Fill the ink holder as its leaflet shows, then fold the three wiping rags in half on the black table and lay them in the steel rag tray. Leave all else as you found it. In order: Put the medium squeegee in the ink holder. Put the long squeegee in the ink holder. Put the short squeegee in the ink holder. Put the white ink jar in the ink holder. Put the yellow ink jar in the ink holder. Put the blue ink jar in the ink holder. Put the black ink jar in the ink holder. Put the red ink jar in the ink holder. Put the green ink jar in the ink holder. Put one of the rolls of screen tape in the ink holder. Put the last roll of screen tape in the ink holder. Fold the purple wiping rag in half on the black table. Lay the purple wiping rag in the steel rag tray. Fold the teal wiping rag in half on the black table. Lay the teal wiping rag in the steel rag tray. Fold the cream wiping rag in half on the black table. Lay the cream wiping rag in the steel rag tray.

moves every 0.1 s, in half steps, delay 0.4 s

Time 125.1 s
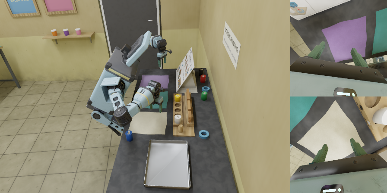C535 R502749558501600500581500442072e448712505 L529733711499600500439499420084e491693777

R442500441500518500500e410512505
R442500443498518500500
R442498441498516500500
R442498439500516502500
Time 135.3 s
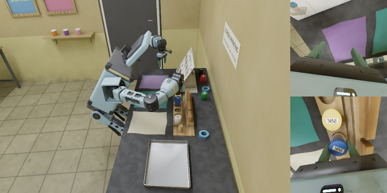C535 R549756593500600500599500487048e496714538 L529733711499600500439499420084e491693777

R500506500
R500506500
R498508500
R498510500
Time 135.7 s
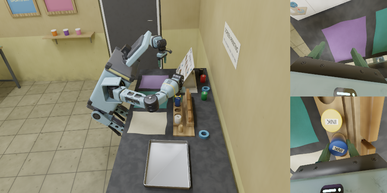C535 R549758593500600500599500487048e496715538 L529733711499600500439499420084e491693777

R500510500
R502510500
R502510500
R500508500
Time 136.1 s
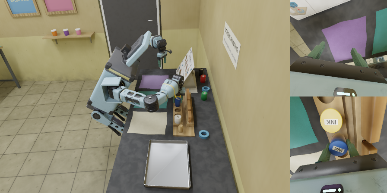C535 R549760593500600500599500487048e496715538 L529733711499600500439499420084e491693777

R500506500
R500504500
R500504502
R500504502
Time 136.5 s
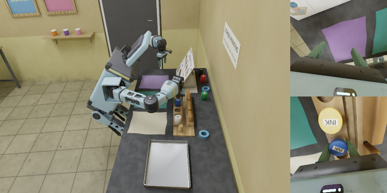C535 R549762593500600500599500487048e496716538 L529733711499600500439499420084e491693777

R500500500
hold
hold
hold
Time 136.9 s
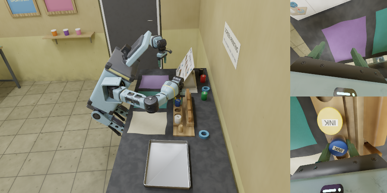C535 R549763593500600500599500486048e496717538 L529733711499600500439499420084e491693777

hold
hold
R500500500500500500520
hold
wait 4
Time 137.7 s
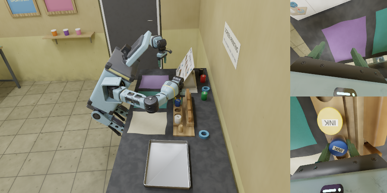C535 R549763593500600500599500487049e496717538 L529733711499600500439499420084e491693777

R500496502 L502502500500500498500
R500490502 L506504501497498494500
R502480500 L513506504495496491500
R500472498 L517508508492496487503
R500464498 L521510509490494481500
R496458497 L525514509487494477495e477536523
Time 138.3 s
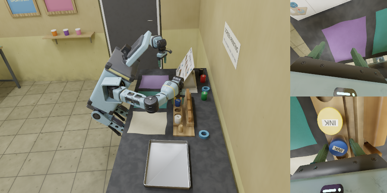C535 R549763593500600500599500487068e496717538 L529733711500600500439500421084e491693777

R487456492 L529514508487492475500
R478460485500502500504 L530514510487492473500
R467466476 L530512510487492473500
R458474467500504500500 L532514510487492475500
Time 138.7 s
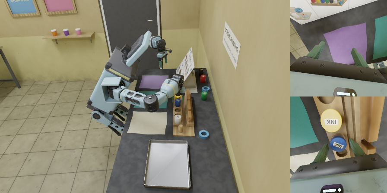C535 R549757593500600500599500487068e496714538 L533735713510599494442501418087e488696781

R451480460500506500500 L532514510487492473500
R444486455500506500500e454492453 L530512510487492473497
R440486453500506500500e445492448 L530512510487492473507
R440484453500506502504 L530512510487492475500
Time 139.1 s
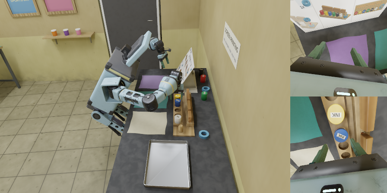C535 R545748590500600500599500486072e493711534 L539738715530594485448503415082e481703786

R440484453500506502500 L530512512487492475500
R442482453500506500500 L530512514487492473500
R439484451500506502500 L530514514487492473500
R437484451500506502500 L530512512487494473503
